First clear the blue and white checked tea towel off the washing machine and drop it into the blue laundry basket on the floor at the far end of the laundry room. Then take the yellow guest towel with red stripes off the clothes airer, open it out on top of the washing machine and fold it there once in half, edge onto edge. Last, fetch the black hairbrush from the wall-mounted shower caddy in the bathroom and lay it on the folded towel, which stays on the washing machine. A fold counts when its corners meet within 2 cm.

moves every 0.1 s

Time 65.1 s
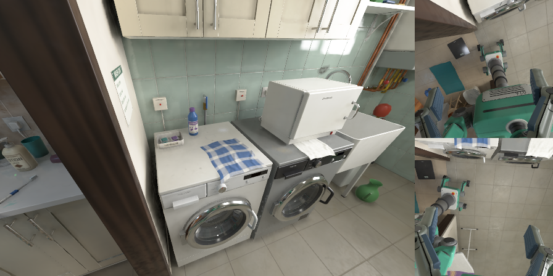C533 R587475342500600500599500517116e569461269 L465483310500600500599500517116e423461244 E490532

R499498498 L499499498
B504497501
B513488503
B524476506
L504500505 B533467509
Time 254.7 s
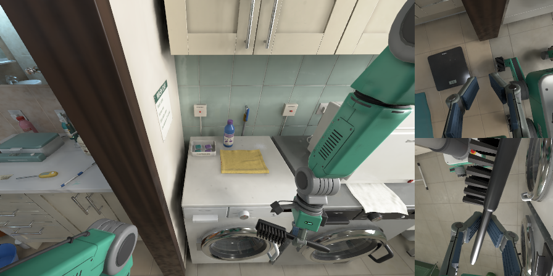C537 R567633298496596474531526591007e572497300 L429733268500593537600500499020e439608286 E500535

R491501539515495498500
R491501543517494498500
R491501544518494498500
R491501545518494498500
R490501545518494498500
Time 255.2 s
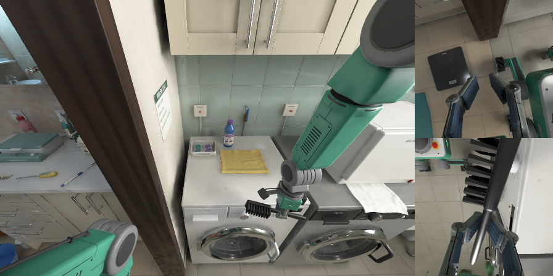C537 R564635319502600500523500597007e562498300 L429733267500593537600500499020e439608286 E500535

R491500544518494498500
R491500545518494498500
R491501545518494498500
R491501545518494498500
R492501544518494498500
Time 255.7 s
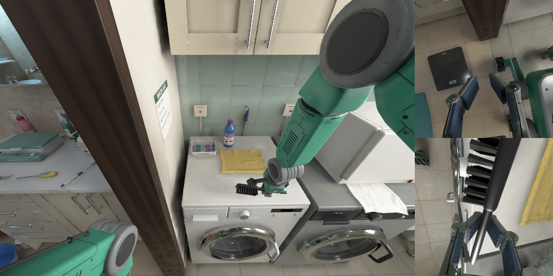C537 R559636346504594534511465593007e552504301 L429733267500593537600500499020e439608286 E500535

R492500544518494498500e486521506
R491500544518494498500
R491500544518494498500e491525507
R492500545518494498500e501527510
R492501545518494498500e511528512
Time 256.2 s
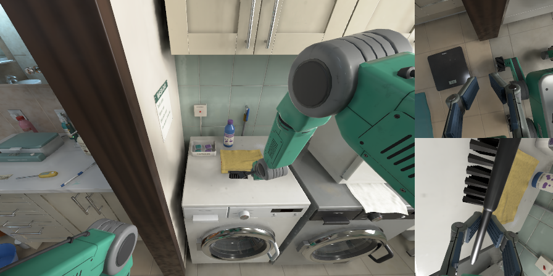C537 R554637370502578562499438578007e547516304 L430733267501593537600500499020e439608286 E500535

R493501544518495498500e515531513
R493502543517495499500e518532512
R495504540514495499500e514534510
R498508535510497499500e509534507
R499511531506498499500e506536506
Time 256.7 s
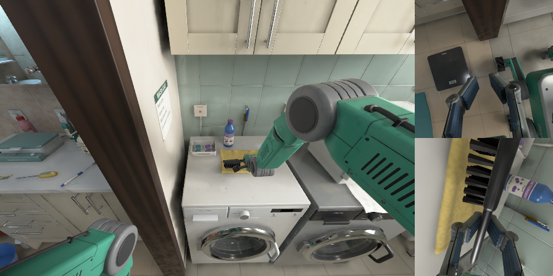C537 R550640393498560580491420559007e553532309 L429733267500593537600500499020e439608286 E500535

R500513528504499500500e506536504
R500516527e506539503 Le500500501
R501518526
R502515523
R502514517
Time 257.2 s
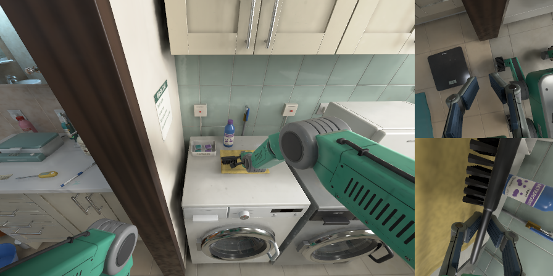C537 R550648407497557582490418556007e555551310 L429733267500593537600500499020e439608285 E500535

R501512509500500500500
R501510502500500500510
R501505498500500500509
hold
hold
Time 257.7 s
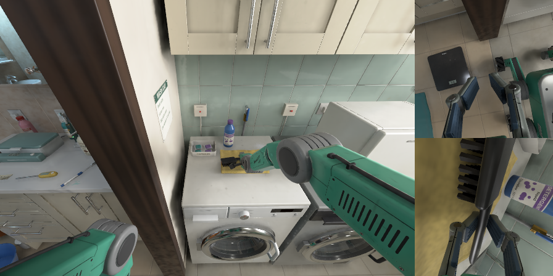C537 R550654411497557582490418556013e555559309 L429733267500593537600500499020e439608285 E500535

R501498499500500500508
R501497499
R501497498500500500514
R500496498
R500495499
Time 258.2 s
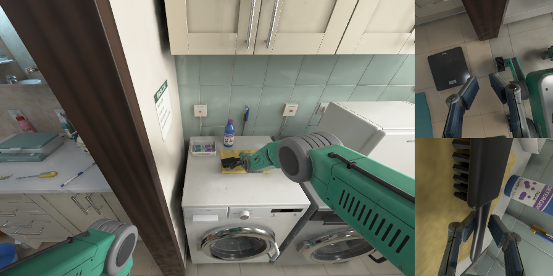C537 R550653411497557582490418557023e555558310 L429733267500593537600500499020e439608285 E500535

hold
hold
hold
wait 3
R501498498
R502498498
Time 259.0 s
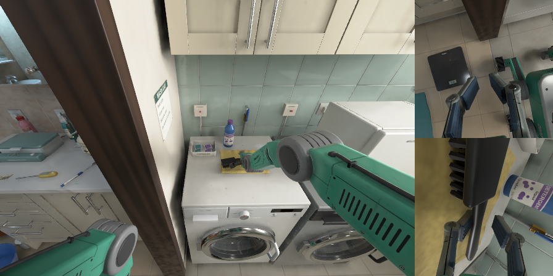C537 R550653411497557582490418557030e555558310 L429733267500593537600500499020e439608285 E500535

hold
hold
hold
R501498490500500500504
R502497480
R501496475
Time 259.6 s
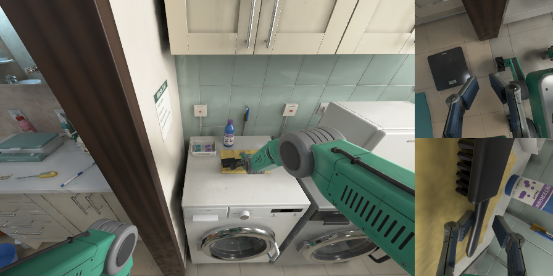C537 R550652407497557582490418557034e555554310 L429733267500593537600500499020e439608285 E500535

R501494475
R501488473
R502481470500500500516e499468500 Le499499501
R504477466e501464499
R506476463498501499500e499463497
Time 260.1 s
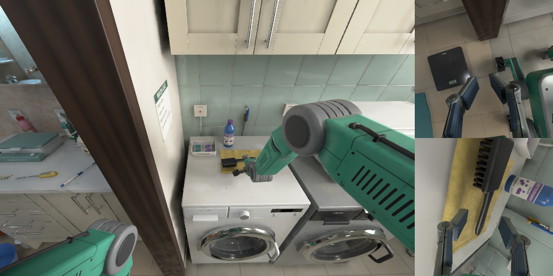C537 R551646392497557582490418556050e554538310 L429733267501593537600500499020e439608285 E500535

R509477459496501499500
R512478455495501499500
R515480452494502499500
R516481451493502499500
R517481451493502499500
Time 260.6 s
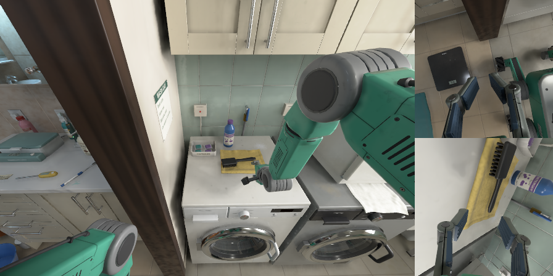C537 R557635368500564577490424564050e553517306 L429733267501593537600500499020e439608286 E500535

R517481452493502498500e506469490
R517482452493502498500
R516481451493502499500
R516481451493502499500
R516481451493502498500
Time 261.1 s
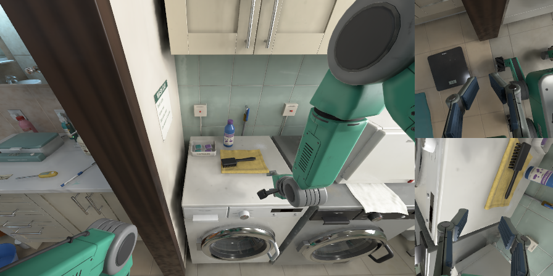C537 R565625343504573568490432573050e556501300 L429732267500593537600500499020e439608286 E500535

R516482453493502498500e508475487
R515483457493502499500e510477488
R512487465494501499500e508483490
R509491475496501499500e504489493
R505495487
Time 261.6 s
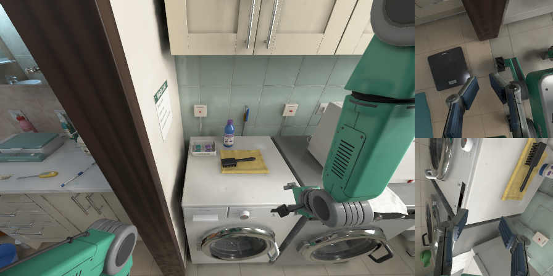C537 R571618323507580560491441580050e559491295 L429733268500593537600500499020e439608286 E500535

hold
hold
R500499499
hold
hold
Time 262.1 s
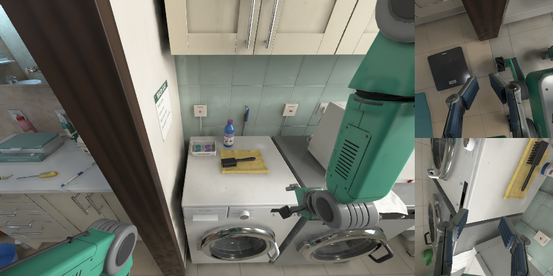C537 R572618322508580560491441580050e559490294 L429733268500593537600500499020e439608286 E500535

hold
hold
hold
hold
